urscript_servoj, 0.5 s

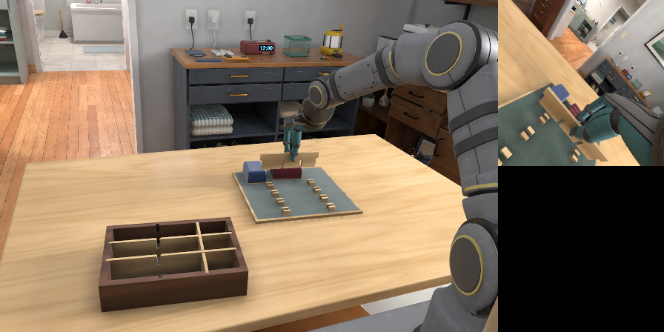R joints 19 38 22 84 -26 25 16, 632 -14 99, 0 0 -100, 100 -2 0, 0, tips 13 33 105, 18 46 105, 3 45 106. Torso joints 480. Base. Camera -178 414 503, 84 -33 -43, -34 -94 6
servoj([0.3280, 0.6615, 0.3830, 1.4632, -0.4535, 0.4362, 0.2719])
rq_move(255)
set_thumb([0.013, 0.033, 0.105])
set_index([0.018, 0.046, 0.105])
set_middle([0.003, 0.045, 0.106])
set_torso([0.480])
set_base([0.000, 0.000, 0.0000])

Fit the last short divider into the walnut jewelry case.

servoj([0.5196, 0.5524, 0.7618, 1.7279, -0.3498, 0.3943, -0.1348])
set_thumb([0.015, 0.048, 0.099])
set_index([0.017, 0.037, 0.102])
set_middle([0.004, 0.039, 0.103])
